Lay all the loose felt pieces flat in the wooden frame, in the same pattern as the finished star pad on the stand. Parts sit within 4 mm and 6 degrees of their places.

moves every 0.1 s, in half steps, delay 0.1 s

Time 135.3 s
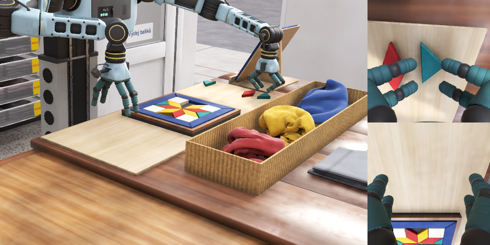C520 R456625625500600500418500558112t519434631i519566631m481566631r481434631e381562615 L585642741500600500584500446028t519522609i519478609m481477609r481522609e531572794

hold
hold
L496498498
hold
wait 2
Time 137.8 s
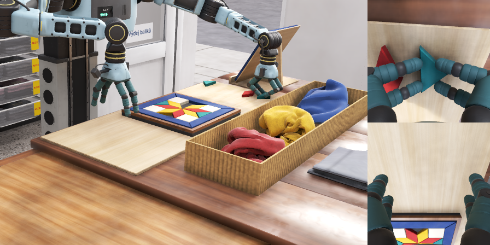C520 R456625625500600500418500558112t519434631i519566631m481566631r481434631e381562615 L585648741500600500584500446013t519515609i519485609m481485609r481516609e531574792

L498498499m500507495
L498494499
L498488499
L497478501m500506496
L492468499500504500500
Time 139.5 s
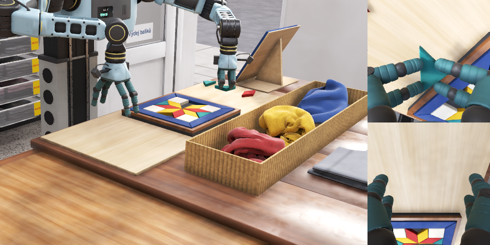C520 R456625625499600500418499558112t519434631i519566631m481566631r481434631e381562615 L542634710501600500495501400012t519515609i519486608m481486608r481515609e532572786

L390516428499576502500
L415522445499558502500i500507496r500491493
L443526462497540501500
L466524478497524501500
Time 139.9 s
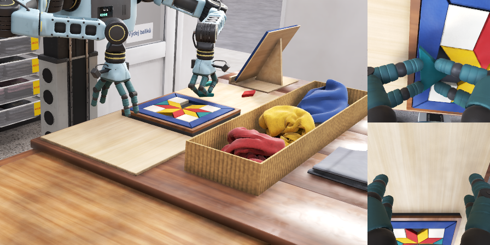C520 R456625625500600500418500558112t519434631i519566631m481566631r481434631e381562615 L523637697501600501450501413012t519515609i519486609m481486608r481515609e532575773

L482516490
hold
hold
hold
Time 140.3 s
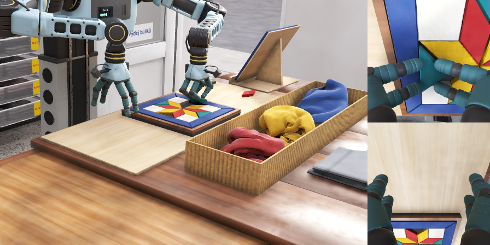C520 R456625625500600500418500558112t519434631i519566631m481566631r481434631e381562615 L518640694500600500441500419012t519514609i519486609m481485608r481515609e531577769

hold
hold
L501498503
hold
L500500504
L500500504
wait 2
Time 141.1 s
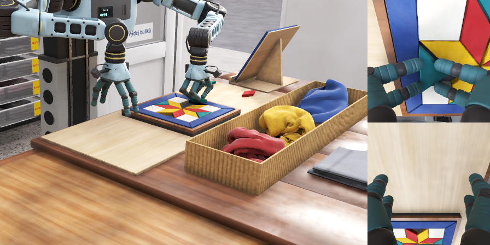C520 R456625625500600500418500558112t519434631i519566631m481566631r481434631e381562615 L518640694500600499441500419012t519514609i519486609m481485608r481515609e531577770

hold
L499504502503500499500
L500510500503498497500m500506497
L500514500
L499516502
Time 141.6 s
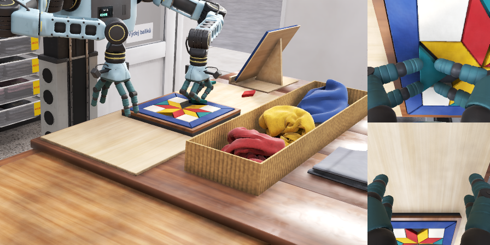C520 R456625625500600500418500558112t519434631i519566631m481566631r481434631e381562615 L519641694501600501442501419012t519514609i519485609m481485608r481515608e531577769

L501514503
L503510503
hold
hold
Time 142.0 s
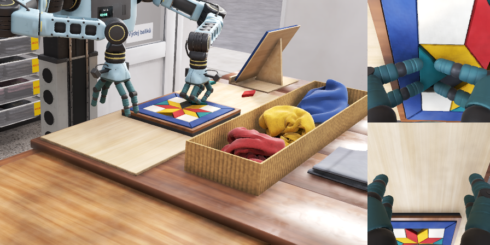C520 R456625625500600500418500558112t519434631i519566631m481566631r481434631e381562615 L519643694501600501442502419012t519514609i519485609m481485609r481515608e531578768

hold
Lt500496498i500506497m500505498r500494496
Lt500499499i500502499m500502499r500498499
Lt500501500i500499500m500499500r500501500
Lt500504500i500497500m500497500r500504500
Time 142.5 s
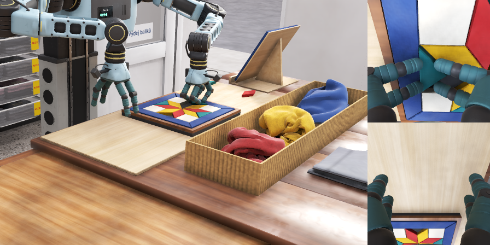C520 R456625625500600500418500558112t519434631i519566631m481566631r481434631e381562615 L519644694501600501442502419012t519514609i519485609m481485609r481515608e531578769

Lt500506500i500494500m500494500r500506500
Lt500509500i500491500m500491500r500508500
Lm500493500r500506501
Lr500504501
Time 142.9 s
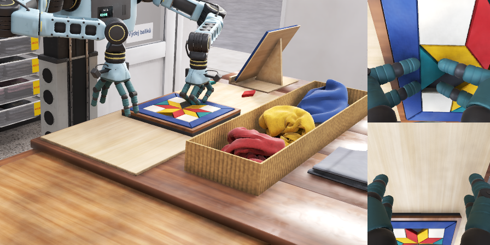C520 R456625625500600500418500558112t519434631i519566631m481566631r481434631e381562615 L519644694501600501442502419024t519520609i519480610m481480609r481520608e531578769

hold
Lt500501501
L499498502r500501500
L499490502
L501482503
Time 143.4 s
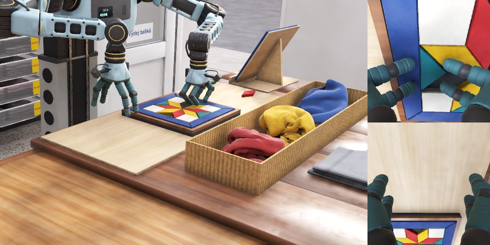C520 R456625625500600500418500558112t519434631i519566631m481566631r481434631e381562615 L519643694501600501442502419033t519525609i519476609m481476609r481524609e531578769

L510472511500492500500
L522466525500482500500
L546468549500462500500
L568474574500442500500
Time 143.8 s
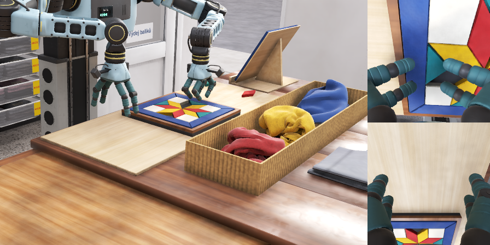C520 R456625625500600500418500558112t519434631i519566631m481566631r481434631e381562615 L521639696501600501447502415033t519525610i519476609m481476609r481524609e531577770

L596480599500420500500
L613486617498404499500
L623492628498396499500
L626498632500394500500
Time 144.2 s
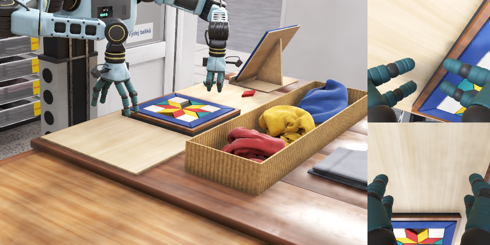C520 R456625625500600500418500558112t519434631i519566631m481566631r481434631e381562615 L538636713501600500493500400033t519525610i519476609m481476609r481524609e532573786

L626504632500394500500
L622510625500398500500
L606516612500410500500
L588520593500426500500
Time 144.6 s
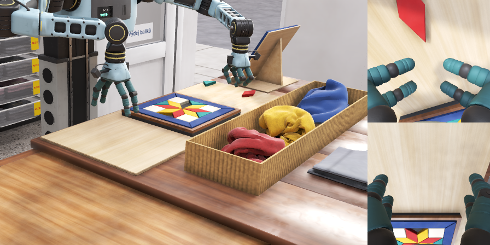C520 R456625625500600500418500558112t519434631i519566631m481566631r481434631e381562615 L560637735500600500553500415033t519525610i519476609m481476609r481524609e528569803

L563526567501446498500
L542530544501464498500
L521524522501480498500
hold
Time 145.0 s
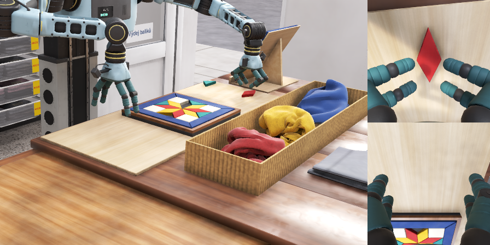C520 R456625625500600500418500558112t519434631i519566631m481566631r481434631e381562615 L570641746499600500577500436033t519525610i519476609m481476609r481524609e526569807

hold
hold
L497498501
hold
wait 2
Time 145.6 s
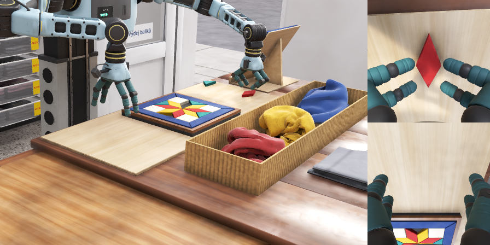C520 R456625625500600500418500558112t519434631i519566631m481566631r481434631e381562615 L571642747500600500578500437033t519525610i519476609m481476609r481524609e526569807

L496498498
hold
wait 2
L500516500
L500530500
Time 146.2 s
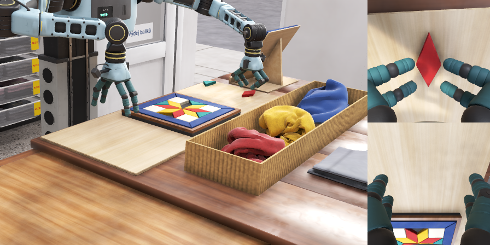C520 R456625625500600500418500558112t519434631i519566631m481566631r481434631e381562615 L571642747500600500578500437033t519525610i519476609m481476609r481524609e526569807

L500534500
L497526501
hold
hold
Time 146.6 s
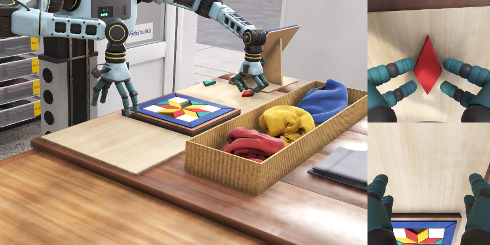C520 R456625625500600500418500558112t519434631i519566631m481566631r481434631e381562615 L571647746500600500578500437033t519525610i519476609m481476609r481524609e527571805

hold
hold
Lt500496500i500505500m500505500r500495500
hold
Lt500495500i500505500m500505500r500495500
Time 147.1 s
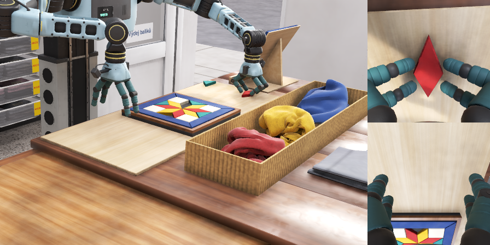C520 R456625625500600500418500558112t519434631i519566631m481566631r481434631e381562615 L571648747500600500578500437031t519524610i519476609m481476609r481524609e526571805

Lt500494500i500505500m500505500r500495500
Lt500495500i500505500m500505500r500495500
Lt500494500i500505500m500505500r500495500
Lt500500499i500500499m500501500r500495500
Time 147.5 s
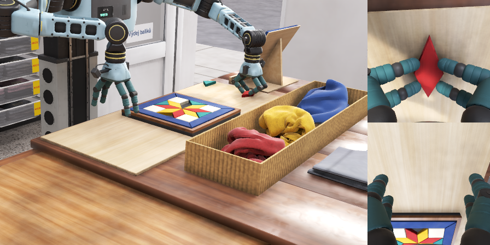C520 R456625625500600500418500558112t519434631i519566631m481566631r481434631e381562615 L571648747500600500578500437019t519518610i519482610m481482609r481517609e527571805

Lt500497498i500504497m500503498r500497498
Lt500496497i500506496m500506496r500495496
Li500507496
Lm500507496r500494496
L499496502
L500488500
L500478500
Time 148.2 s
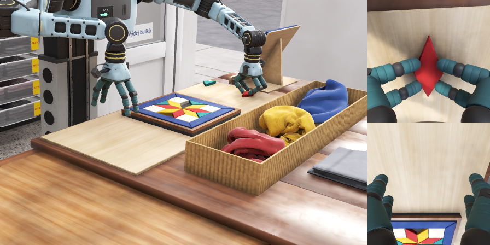C520 R456625625500600500418500558112t519434631i519566631m481566631r481434631e381562615 L571648747500600500578500437018t519517609i519482610m481483610r481516610e527571805

L493466495
L483458488500498500500
L465452471500494500500
L441448450500488500500e508486492
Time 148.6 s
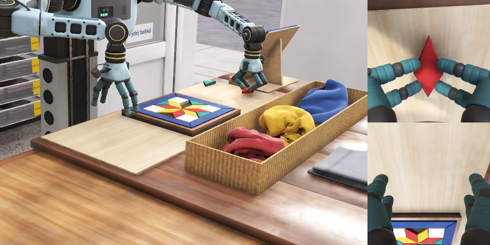C520 R456625625500600500418500558112t519434631i519566631m481566631r481434631e381562615 L570643746500600500578500437018t519517609i519482610m481483610r481516610e526570806

Re501492498 L417452424500484500500t500495497i500508495m500508495r500493495
L396462404500478500500i500509495m500509494r500492494
L381478393501476503500t500494496i500510494
L372488387499474502500
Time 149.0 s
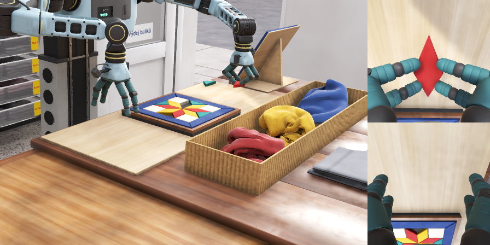C520 R456625625500600500418500558112t519434631i519566631m481566631r481434631e381562615 L558635734501600500583499445018t519517609i519482610m481483610r481516610e528568804

L371494385499474502500
L371498385499474502500
L373502386499474502500
L376508389499474502500
